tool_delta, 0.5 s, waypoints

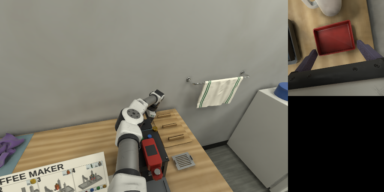R -5 655 634, -41 91 -10, -25 0 97, 110. Base. Camera 680, 0 57 82, 100 0 0

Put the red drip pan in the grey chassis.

R500500499500500500479 B500500500
